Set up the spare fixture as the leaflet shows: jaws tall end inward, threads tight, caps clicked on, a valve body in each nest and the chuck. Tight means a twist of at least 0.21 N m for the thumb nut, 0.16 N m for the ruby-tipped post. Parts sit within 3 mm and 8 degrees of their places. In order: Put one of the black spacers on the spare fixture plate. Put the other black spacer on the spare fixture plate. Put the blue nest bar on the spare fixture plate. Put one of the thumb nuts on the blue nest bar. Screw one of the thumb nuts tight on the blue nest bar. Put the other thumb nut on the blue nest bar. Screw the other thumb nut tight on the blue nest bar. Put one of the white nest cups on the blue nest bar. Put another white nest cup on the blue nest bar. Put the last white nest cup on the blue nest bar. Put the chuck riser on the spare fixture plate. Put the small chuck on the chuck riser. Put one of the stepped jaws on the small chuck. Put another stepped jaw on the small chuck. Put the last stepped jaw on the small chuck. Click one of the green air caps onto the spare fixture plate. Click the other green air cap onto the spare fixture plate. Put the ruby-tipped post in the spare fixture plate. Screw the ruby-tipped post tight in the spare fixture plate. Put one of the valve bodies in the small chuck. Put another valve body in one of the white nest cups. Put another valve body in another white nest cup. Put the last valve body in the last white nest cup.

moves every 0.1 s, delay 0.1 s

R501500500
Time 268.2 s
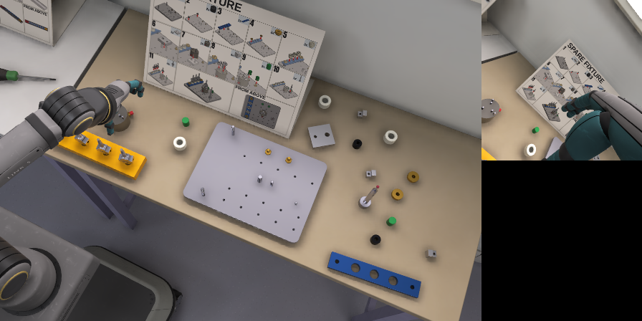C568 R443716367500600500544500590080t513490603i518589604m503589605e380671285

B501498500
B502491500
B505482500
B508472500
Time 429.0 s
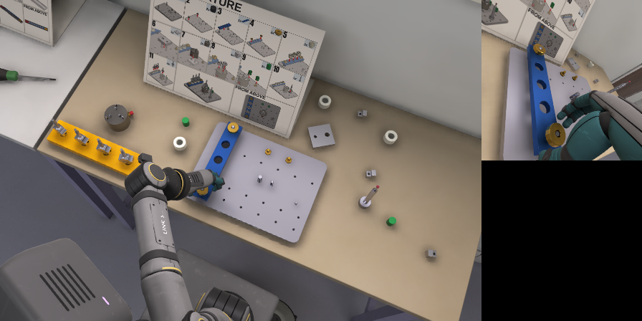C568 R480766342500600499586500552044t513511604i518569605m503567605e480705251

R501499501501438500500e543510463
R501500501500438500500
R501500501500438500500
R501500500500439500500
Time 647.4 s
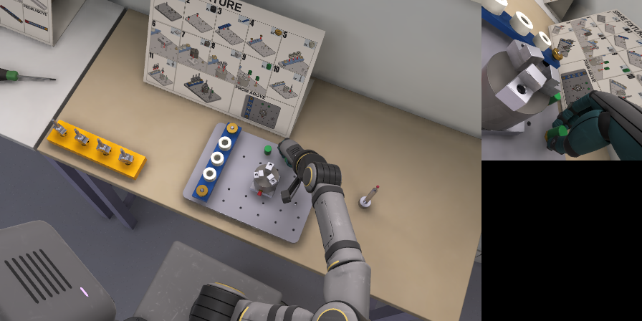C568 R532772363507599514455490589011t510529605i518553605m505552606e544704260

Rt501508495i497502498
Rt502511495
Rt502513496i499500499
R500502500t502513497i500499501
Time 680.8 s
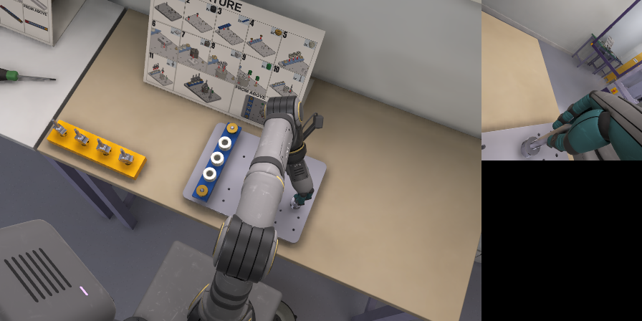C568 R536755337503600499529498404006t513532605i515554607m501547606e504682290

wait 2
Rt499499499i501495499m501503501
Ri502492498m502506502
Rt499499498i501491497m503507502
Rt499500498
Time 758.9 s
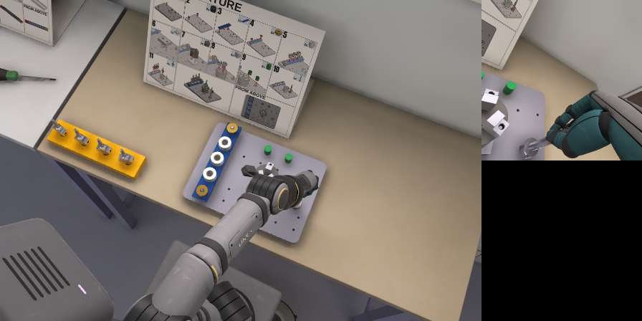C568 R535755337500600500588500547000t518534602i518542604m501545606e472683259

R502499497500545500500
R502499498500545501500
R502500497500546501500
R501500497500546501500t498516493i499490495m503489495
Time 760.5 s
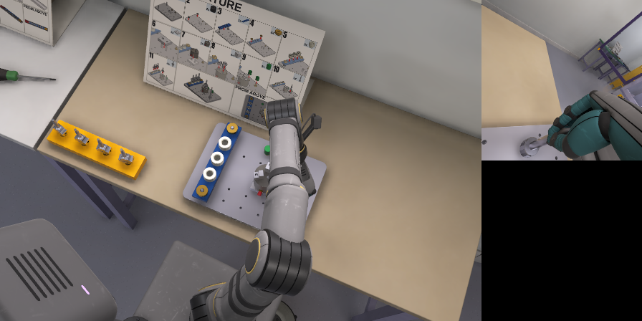C568 R536755337500600500533500406000t514533603i519539603m501544606e516685286

Rt501519492i498492496m504489495
R499500497
hold
hold
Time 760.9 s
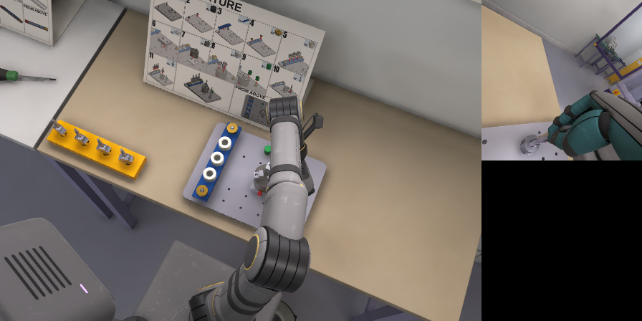C568 R536755337500600500532500405000t515535603i520541604m503547608e516685286

Rt499507497i498496498m500494496
Rt498490501i498512501m500509498
Rt498478501i498525501m500521499
Rt498478501i499527502m501519499
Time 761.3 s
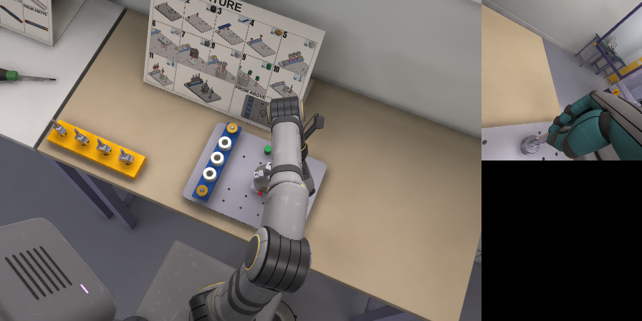C568 R536755337500600501532501405003t514530604i519542603m502551607e517685286

Ri499525500m501514498
Ri499509499m501505498
Ri500501500
Rt500499500
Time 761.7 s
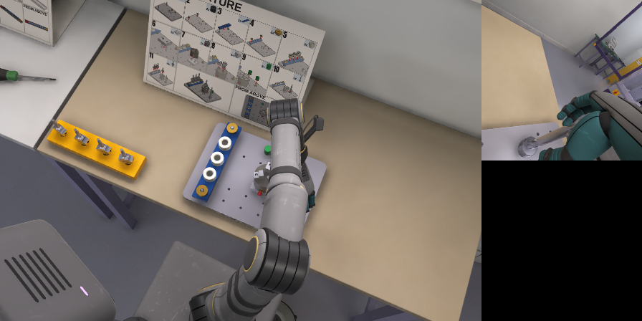C568 R536755336500600500532500405045t512511604i518569605m504568605e516685286

hold
Ri500499500
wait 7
R500499500500493500500
R500499500500484500500e482493495
R500499500500470500500
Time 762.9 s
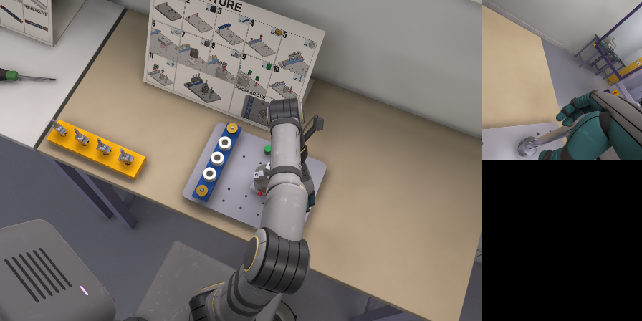C568 R536755336500600500533500406045t512511604i518568605m504568605e516685286

R500499500500457500500
R501499500500449500500
R501499500500445500500
R501500500500444500500
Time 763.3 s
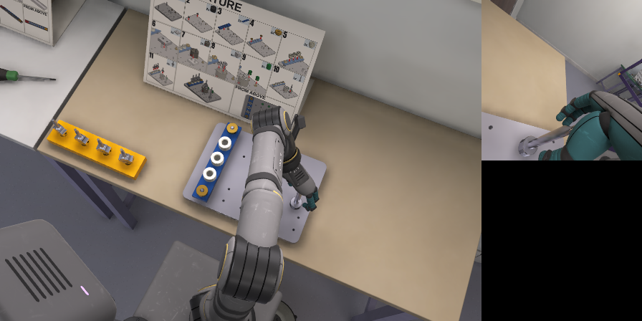C568 R536755336500600500568501426045t512511604i518568605m504568605e503680281

R501500500500443499500
R501499500500443499500
R501498500501443499500
R501498500501444500500
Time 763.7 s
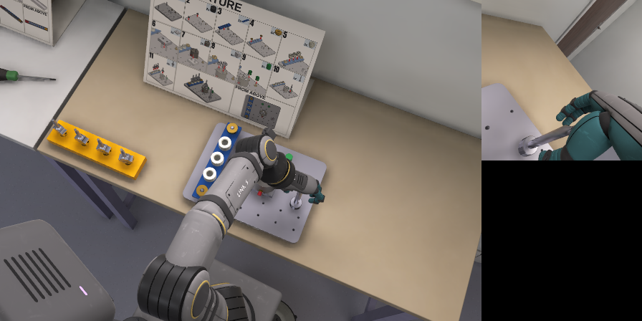C568 R536755336500600500598500480045t512511604i518568605m504568605e476681273

R501498500501444500500
R501499500500444500500
R501500501500443499500
R501500500500444499500
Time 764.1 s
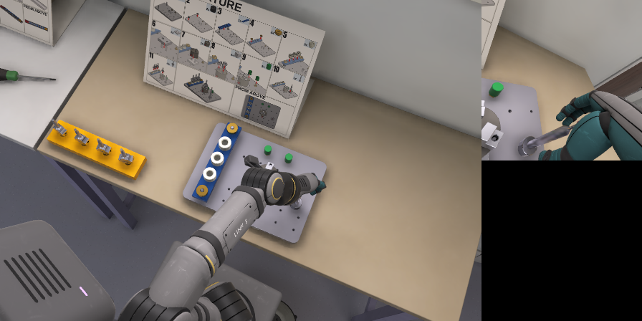C568 R535755336499600500591500542045t512511604i518568605m504568605e472683260

R502500500500444499500
R502500500500444500500
R502501500500443500500
R502501500500443500500
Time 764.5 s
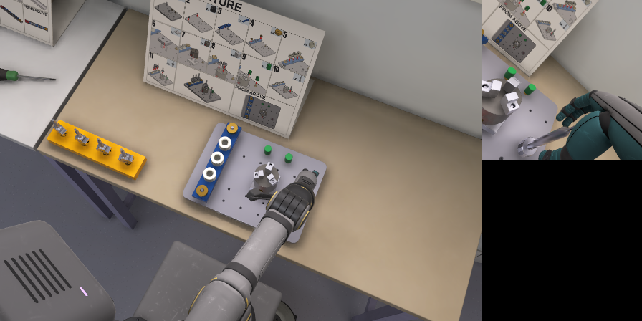C568 R535754336500600500549500587045t512511604i518568605m504568605e484683250

R501501500500445500500
R501501500500454500500
R501501501500465500500
R502501501500477502500e521499511
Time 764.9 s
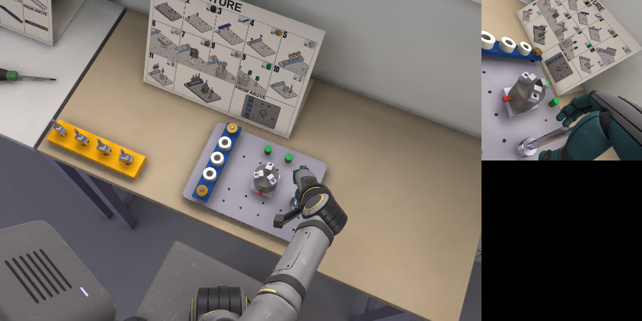C568 R535755336500600500490500600045t512511604i518568605m504568605e501683248

R502501501499485505500
R502501501497490509500
R502501501495491512500
R502501501494490514500
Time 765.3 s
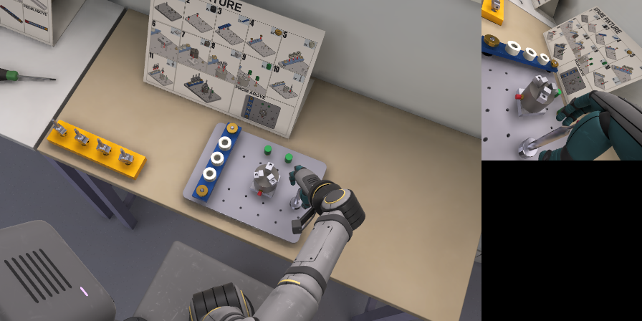C568 R536755336495600499468500595045t512511604i518568605m504568605e507683252

R503500501494488515500
R503500502494487516500
R503500502493487516500
R503503502491488516500
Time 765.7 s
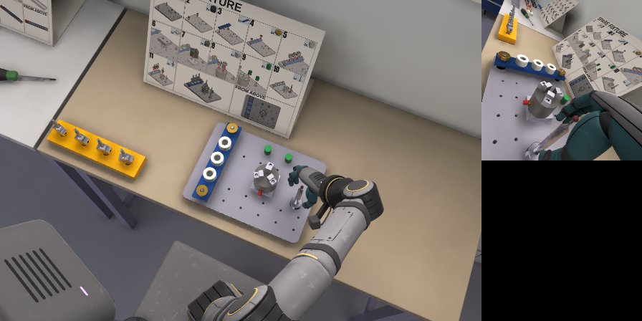C568 R535755336478597490455499589045t512511604i518568605m504568605e515683264

R503505501490488515500
R502508502490487515500
R502511502490487514500
R502519502492489510500
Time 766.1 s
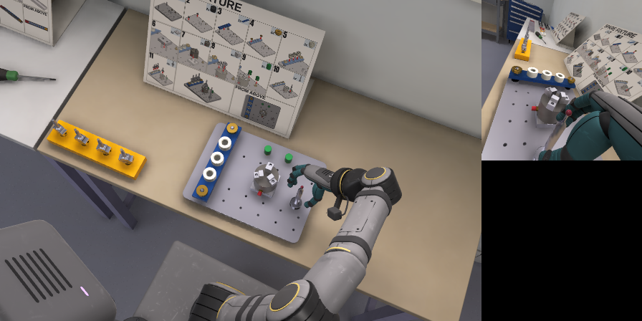C568 R536756336465591478444499583045t512511604i518568605m504568605e527689266

R501526502495492505500
R501530502498495502500
R500529501500496500500
R501524501500497500500
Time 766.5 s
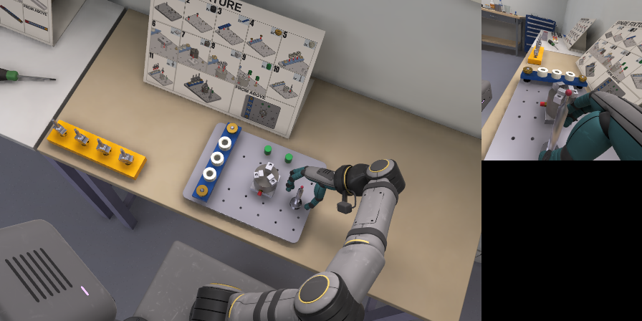C568 R536763336460586467436499577045t512511604i518568605m504568605e538696270

R500519500e506507505
R500512500
hold
hold
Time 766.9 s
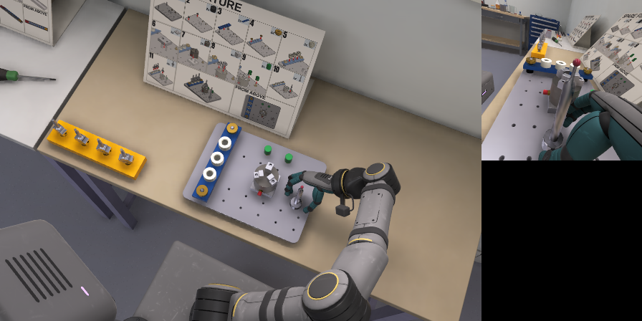C568 R536770336461586466434499575045t512511604i518568605m504568605e541699271

hold
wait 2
R500500501500499500500
hold
hold
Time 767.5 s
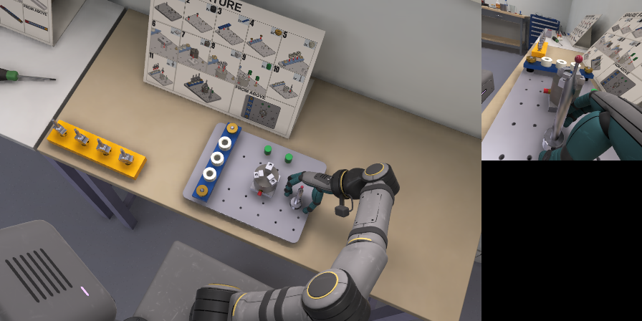C568 R536770336461586466434499575045t512511604i518568605m504568605e540699271

R501501500t500502500i500498500m499498500
R501503500t500505500i500497500m500499500
R500505500t501517498i499489499m500495500
R500505500t500503500i500498500m500499500
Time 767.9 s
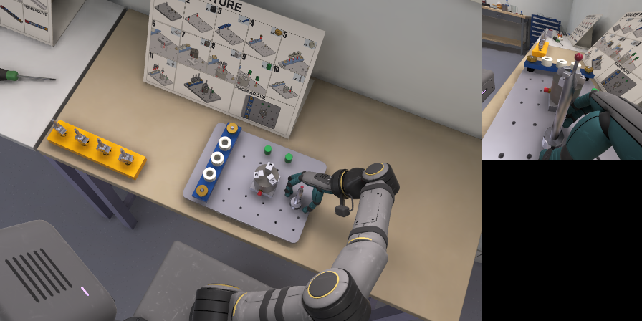C568 R536771336461586466433499574036t513516604i518563605m504566605e541700272

R500505500t501514497i500491498m500493499
Rt500493501i500504501m500500501
R500502501
Rt499491501i500506501m500502501
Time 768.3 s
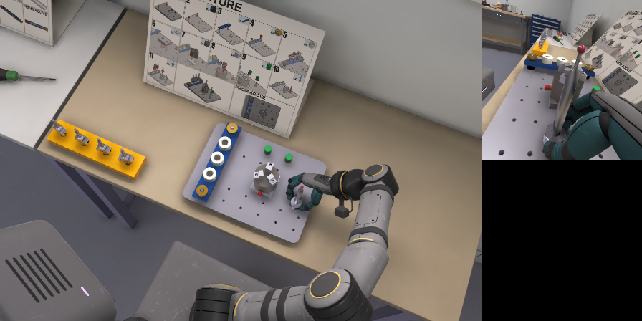C568 R536772336461586466433499574030t513519604i518561605m504563605e541701272

Rt500496500i500502500m500501500
R500500500t500499500
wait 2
Rt502514500i500491500m500501500
Rm500489500
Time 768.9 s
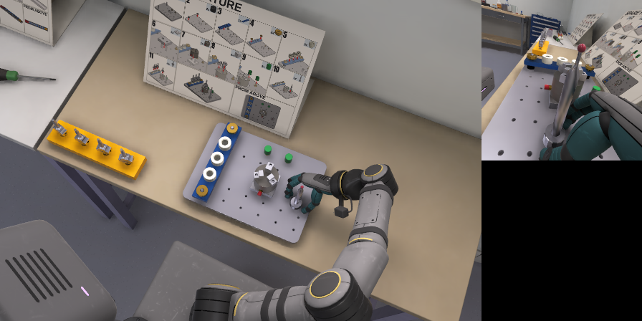C568 R536773336461586466433499574038t513514605i518564605m504565605e542701272

Rt501511500m499488500
Rt501510499i500496500m499488500
Rt501514497i500494499m500487498
Rt501519495i500492498m500487497
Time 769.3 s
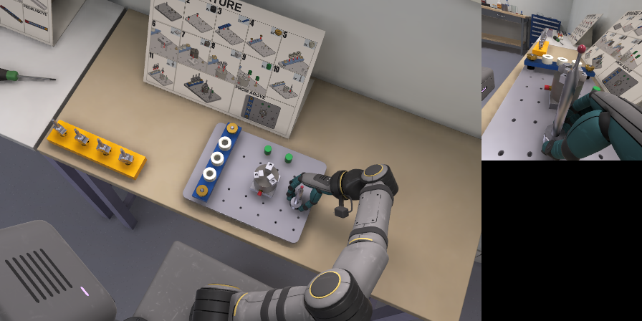C568 R536772336461586466433499574022t514522606i518557606m503555606e542701272

Rt501521494i500491497m501488496
Rt501523493i500491496m501490494
Rt501525492i500490496m502493495
Rt500526492i499490497m501496496
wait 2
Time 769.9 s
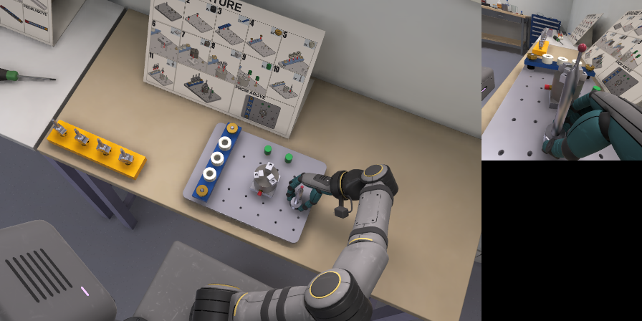C568 R536773336461586466433499574020t514523606i519557605m504556605e542701272

Rt497507497i499497500m499498500
Rt497510496i499495500m499497501
R500500501500504500500t497513495i499492500m499496501
R501500500500512500500t498517494i499490499m499494501
R501501500500519500500t499521492i499488497m500494499
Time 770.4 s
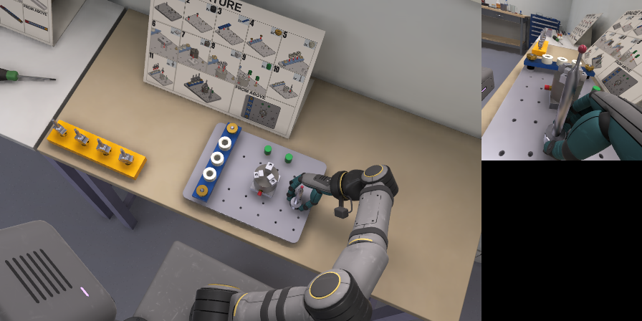C568 R536772336461586467434499576021t512523605i517557607m503556606e541700272

R502501499500524500500t501525491m500493498
R502501500500521500500
R502501500t500507500i501499499m501499498e489490493
Rt502510499i501500498m501498496
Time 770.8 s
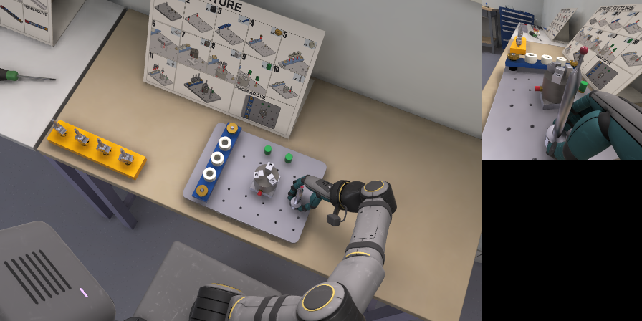C568 R536772336454586477453499588021t508524604i517557606m503557607e538697266

Rt505514498i501501498m502497496
Rt505518497i500498498m501494496
Rt506521495i499494498m501493498
Rt505523494i499490499m500491499
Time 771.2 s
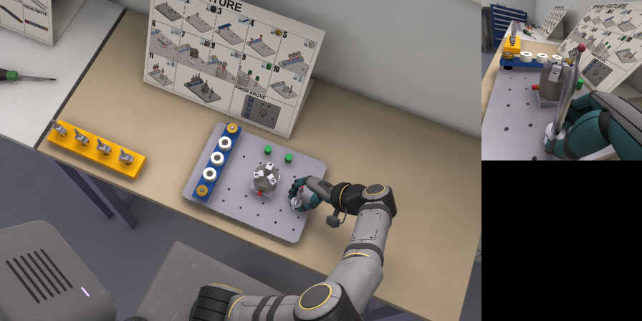C568 R536773336453586478456499590021t511525606i519560605m504557604e536696266

Rt506527490i499489499m499489500
Ri499489499m498490501
Rm499489500
R498501501499500500500t506528490m500487497
Rm501486495
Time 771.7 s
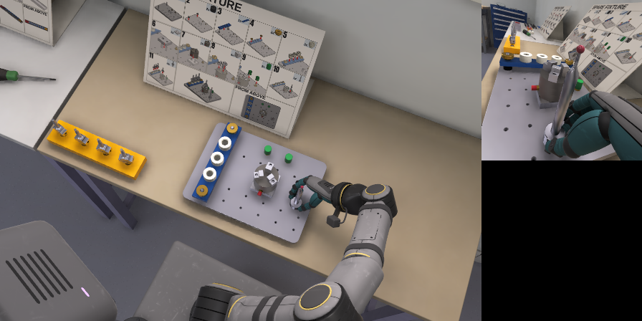C568 R536772336453586479456499590019t511525606i518558606m503556608e536696266

hold
hold
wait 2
R498501500499506500500t503512496
R498501500499512500500t504516494
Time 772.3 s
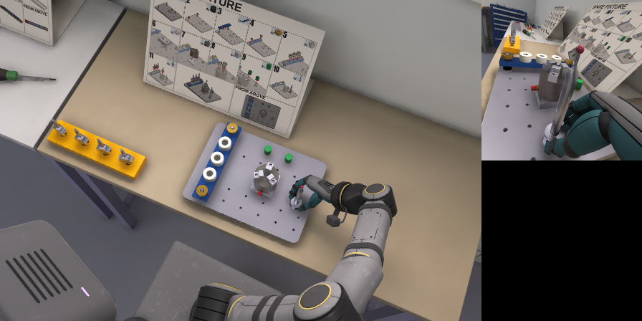C568 R536772336454586478456499590019t511524606i518558606m503555607e536696266

R499502499499517500500t504518493
R500501498500517500500t506523492
R500501498500513500500t508529489
Rt511535487i499493498
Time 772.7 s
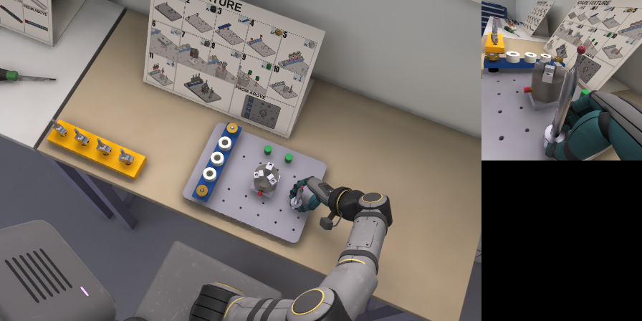C568 R536772336451586486472499596019t508523605i518556606m503554607e533693263

hold
hold
R499502501499501500500t508512498
Rt509517496
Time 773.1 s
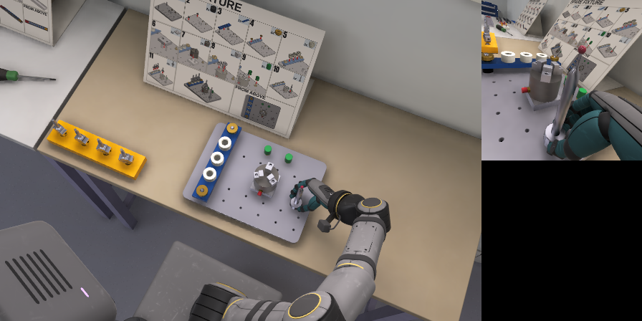C568 R536772336450586489475499597019t508525605i518558606m503556607e531692262

Rt511523494
R500501500t506513498i500496499m500494498
Rt499501499i500501500m500501500
Rt499500499i500502500m500502500
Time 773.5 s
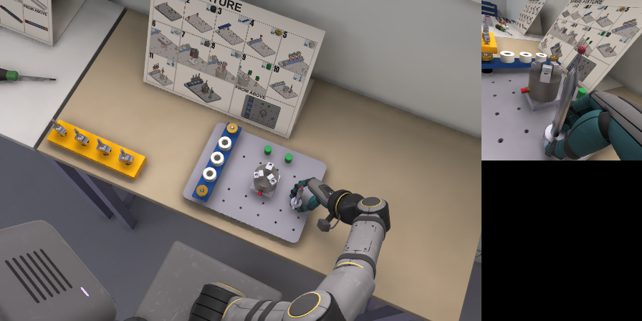C568 R536772336450586488476499597020t509523606i519557606m503555607e531692262

Rt500499499i500502500m500502500
Rt500499500i500503500m500503500
Rt501498500i500503500m500504500
Rt503492499i500507499m500508499
Rt504489499i499510499m500514499
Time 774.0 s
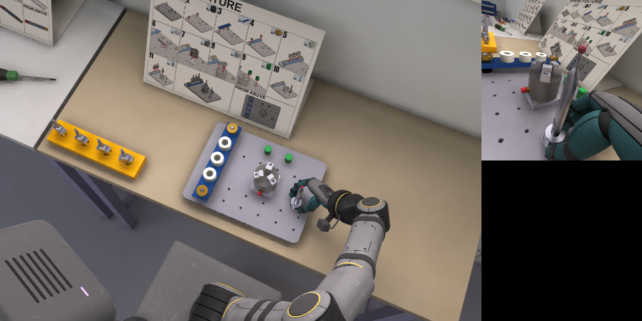C568 R536772336450586488476499597027t508520605i519561606m503558606e531692262

Rm500515498
Rt502495500i499503500m500511499
Rt501499500i500499500m500502500
Rt501500500i500498500m500496501
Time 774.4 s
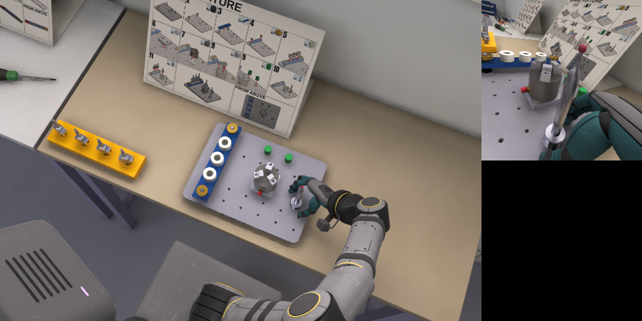C568 R536773336450586488476499597048t512510605i518569605m503573605e531692262

Rm500495501
Rm500496500
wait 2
R502496501t500502500i500499500
R503491501t501509499i500494499m500497499
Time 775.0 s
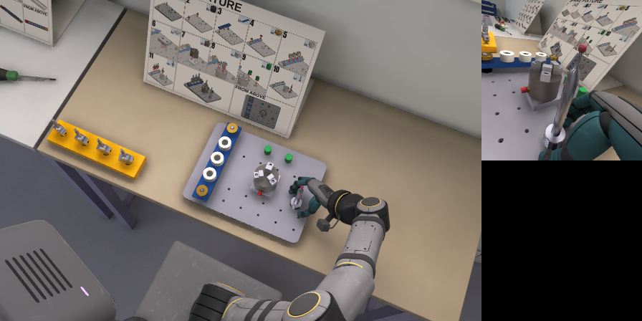C568 R536773336450586488476499597045t512511605i518568605m503568605e531692262

R506485502t500502500i500498500m500499500
R508479503t501510499i500493500m500496500
R510472503500499500500t500497500i500501500m500500501
R511466503500498498500i500502500
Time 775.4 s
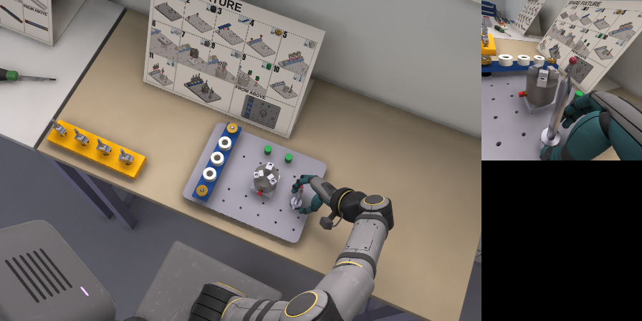C568 R538768337450586488476499597033t513518604i518563605m503565605e530691262

R511459503501496496500m500501500e484489505
R510453503502493493500
R509447503503491491500
R507444503504488489500
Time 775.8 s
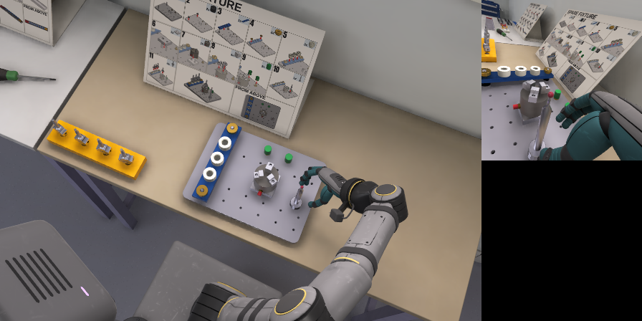C568 R541757337454588487473500596040t513513604i518566605m503566605e526688263

R500448502505486488500e477488507
R490455500506483487500
R480466499507481487500
R472476498507480487500
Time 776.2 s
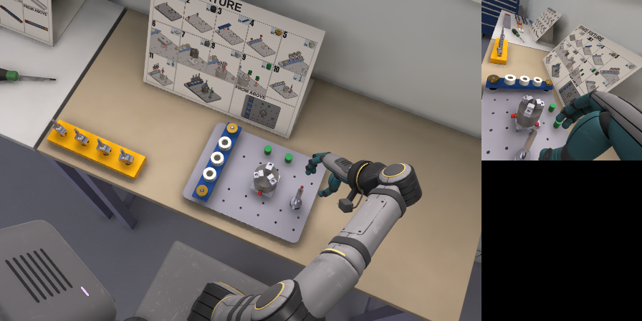C568 R542740338468594487459499591040t513513604i518566605m503566605e518684265

R467486498507480489500e464490502
R464493498507480490500
R462496498507479491500
R460495497508479491500
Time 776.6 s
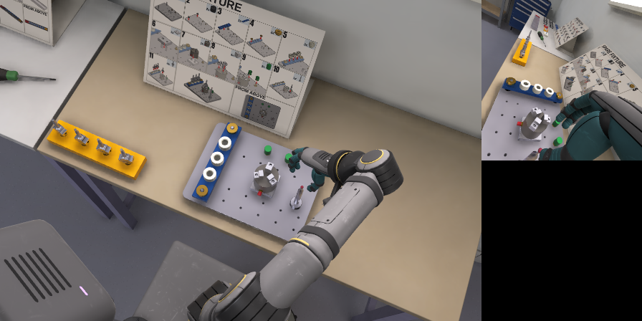C568 R533734337485598489440499580040t513513604i518566605m503566605e506680266

R455495500509479491500
R450496502508479492500
R446499507507481494500
R444501510504483497500
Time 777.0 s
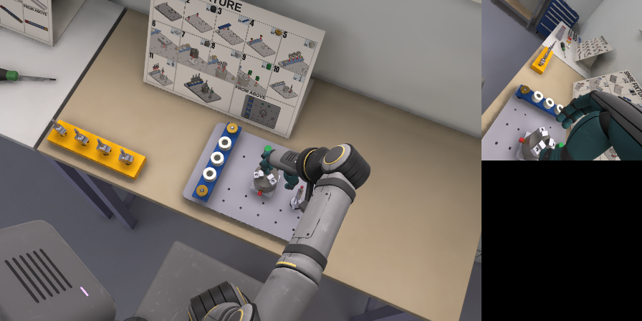C568 R517732337498600497421500561040t513513604i518566605m503566605e508683254

R443503514503486499500
R443504515501487500500
R442504517501488501500
R443505518500489501500
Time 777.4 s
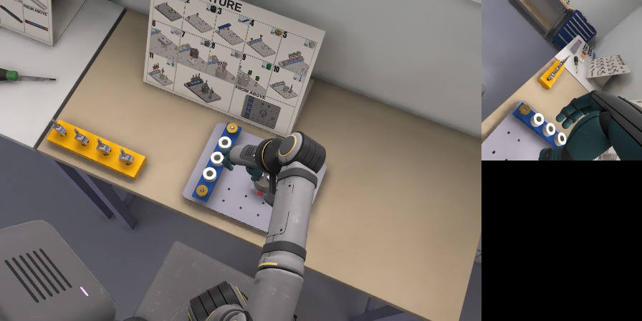C568 R501733341501600500413500549040t513513604i518566605m503566605e508683255

R443505518500489501500
R443505517500489501500
R442505516500489501500
R442505516500489501500
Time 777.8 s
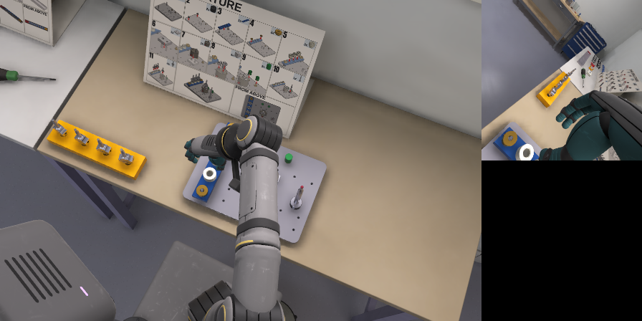C568 R480735347500600500407500536040t513513604i518566605m503566605e504680264

R442505516500489500500
R443505516501489500500
R444507517501489500500
R446510517501490501500
